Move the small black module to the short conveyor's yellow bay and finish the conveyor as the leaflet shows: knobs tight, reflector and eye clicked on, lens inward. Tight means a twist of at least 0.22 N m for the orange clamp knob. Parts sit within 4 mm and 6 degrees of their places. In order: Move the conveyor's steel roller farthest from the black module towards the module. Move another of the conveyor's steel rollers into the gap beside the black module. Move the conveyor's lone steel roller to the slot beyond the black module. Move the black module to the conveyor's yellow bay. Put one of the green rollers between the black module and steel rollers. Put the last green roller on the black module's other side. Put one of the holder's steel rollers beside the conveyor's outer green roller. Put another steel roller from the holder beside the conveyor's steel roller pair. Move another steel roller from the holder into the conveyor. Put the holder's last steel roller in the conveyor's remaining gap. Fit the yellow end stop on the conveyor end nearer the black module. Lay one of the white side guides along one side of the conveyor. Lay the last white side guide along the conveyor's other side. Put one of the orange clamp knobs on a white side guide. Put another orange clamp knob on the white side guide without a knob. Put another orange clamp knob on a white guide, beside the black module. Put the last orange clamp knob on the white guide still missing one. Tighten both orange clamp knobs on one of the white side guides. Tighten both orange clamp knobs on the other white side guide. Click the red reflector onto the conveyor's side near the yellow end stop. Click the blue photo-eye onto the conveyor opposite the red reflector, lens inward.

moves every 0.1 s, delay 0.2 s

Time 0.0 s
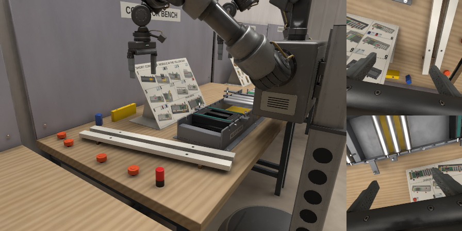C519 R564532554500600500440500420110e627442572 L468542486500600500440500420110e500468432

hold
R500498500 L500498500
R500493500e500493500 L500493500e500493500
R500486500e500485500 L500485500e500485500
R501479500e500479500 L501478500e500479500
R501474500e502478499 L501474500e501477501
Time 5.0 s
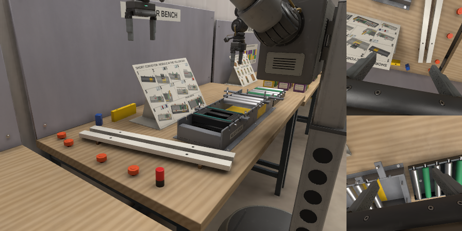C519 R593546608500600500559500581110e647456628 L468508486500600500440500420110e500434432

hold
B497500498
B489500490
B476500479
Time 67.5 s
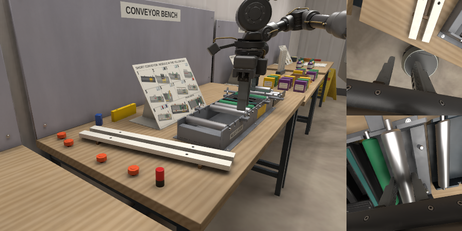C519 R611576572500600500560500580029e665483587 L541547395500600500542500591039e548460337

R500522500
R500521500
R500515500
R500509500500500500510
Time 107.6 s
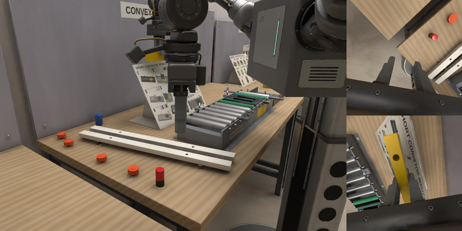C519 R485527529500600500425500566018e531444566 L500547361500600500501500600039e530460311

R509525500e497513507
R502514500e497508503
R502507500e498504501
R501502499
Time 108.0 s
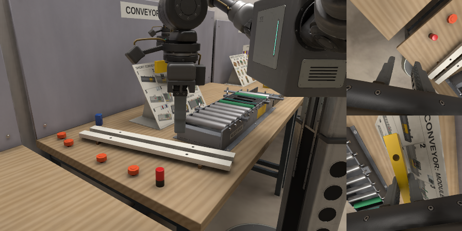C519 R493539529501600500427500569018e533450573 L499547361500600500501500600039e530460311

hold
hold
R500499500
hold
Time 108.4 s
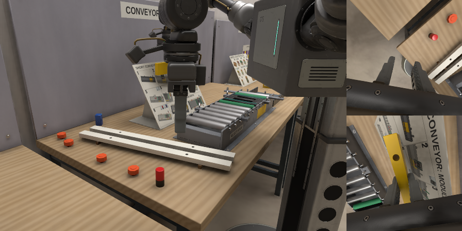C519 R493540529500600500427500569018e532452573 L499547361500600500501500600039e529460311

B499500497
B496500490
B492500479
R502499502 B487500469
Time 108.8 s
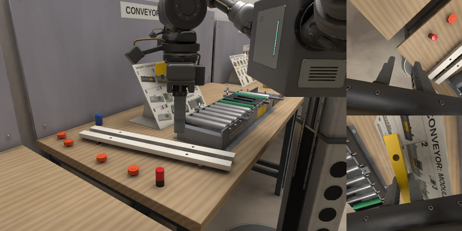C519 R494540530501600500428500569018e533452573 L499547362500600500502500600039e529460311

L501499502 B483501460
B480501453
L501499501 B476501445
R501499500 B473501438
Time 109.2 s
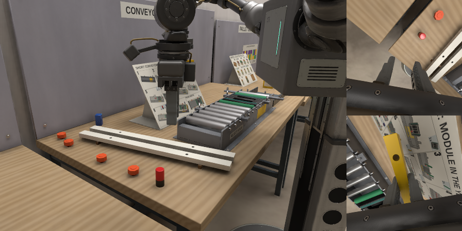C519 R511540542501600500436500577018e551452579 L496547374500600500514500599039e521460319

B471501433
B470501430
B470501427
B470502425
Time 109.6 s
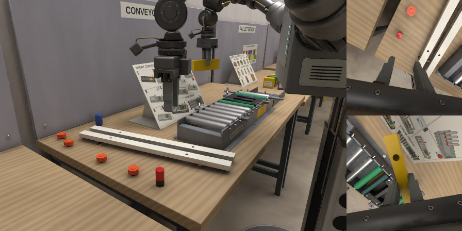C519 R545540557501600500453500588018e591452586 L496547396500600500534500594039e509460336

B470502424
L500500500 B471501429
B473501434
B476501439
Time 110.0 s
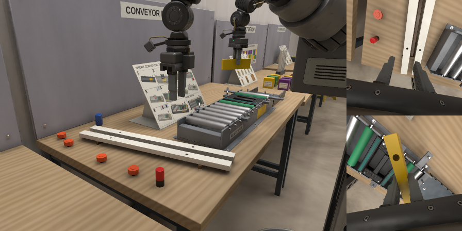C519 R586540566500600500475500597018e637452583 L501547421500600500555500584039e500460360

B479501445
L499501499 B482500454
B486500464
R498499499 B490500473
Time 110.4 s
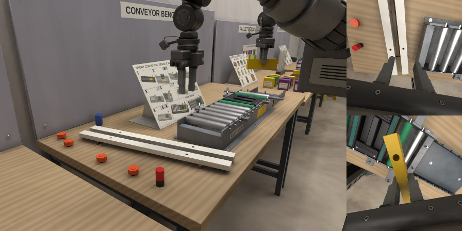C519 R619540566500600500493500600018e674452573 L509546438500600500569500573039e497460379

L499500499 B495500483
R497499500 L498500499
L498501499
R498500500
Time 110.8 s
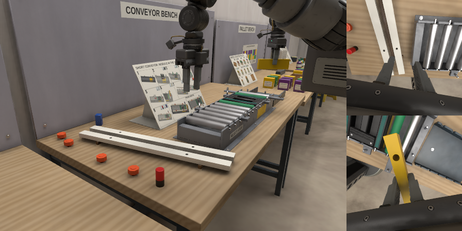C519 R630540564500600500499500600018e688452567 L512546443500600500573500568039e497460387

hold
hold
hold
hold
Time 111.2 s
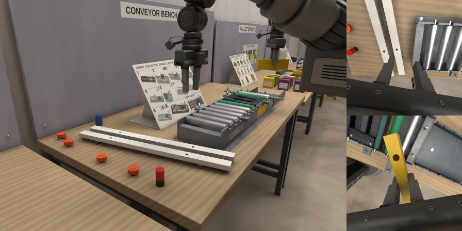C519 R629540564500600500499500600018e688452567 L512547444500600500573500568039e496460387

hold
R497504503500503500500
R495509507500507500500
R491519513500514500500
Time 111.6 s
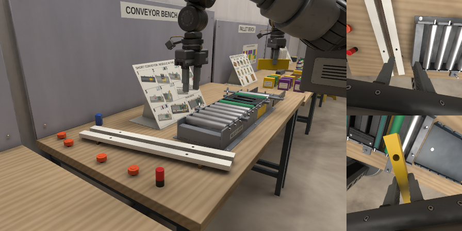C519 R629540564500600500500500600018e688452566 L512547444500600500573500568039e496460387

R486527519500521500500
R482535523500525500500
R481538526501527500500
R483536524501526501500
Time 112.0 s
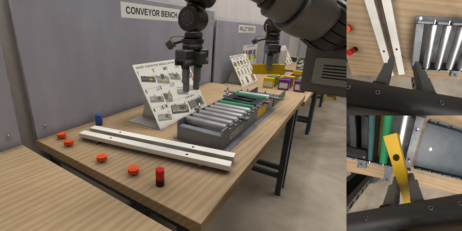C519 R625549570501600499522501597018e683456569 L512547444500600500573500568039e496460387

R485533521501523501500e484530509
R490525514501516501500e488526507
R494518508500509500500e492517504
R497511504500505500500
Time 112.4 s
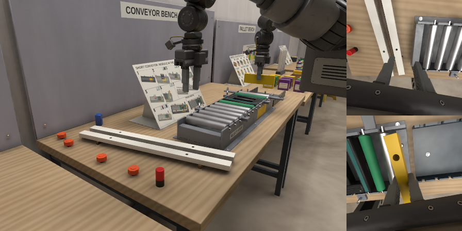C519 R618564580500600499554500584018e675468573 L512547444500600500573500568039e496460387

R499506501
R499501500
hold
hold
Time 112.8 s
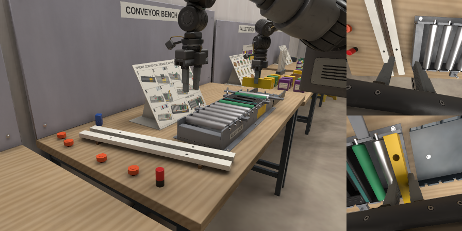C519 R617568581500600499559500581018e672473574 L512547444500600500573500568039e496460387

R501502498501500501500
R502506496
R502509497501500501500
R502510498
R501509500
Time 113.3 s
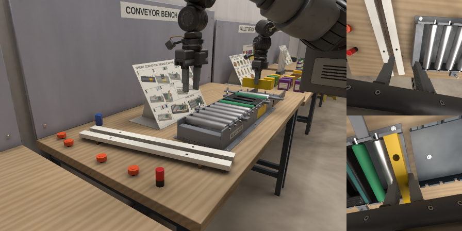C519 R617569581499600500559500581018e673474575 L512547444500600500573500568039e496460387

R500505500
hold
R500500499
hold
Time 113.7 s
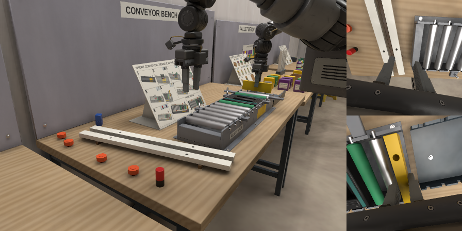C519 R618573581499600500559500581018e673476575 L512547444500600500573500568039e496460387

hold
R500499500
R500502500
R500507500
R500512500
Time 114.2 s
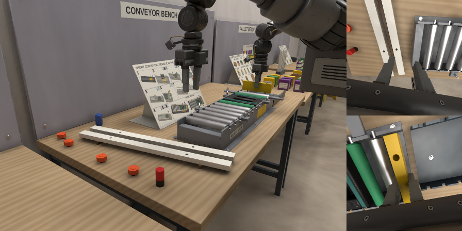C519 R618573581499600501559500581018e673476575 L512547444500600500573500568039e496460387

R500513500
R500511500
R500507500500501500500
R500503500500501500512
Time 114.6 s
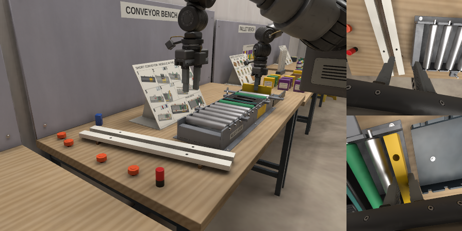C519 R618578581499600501559500581018e672479576 L512547444500600500573500568039e496460387

hold
hold
hold
hold
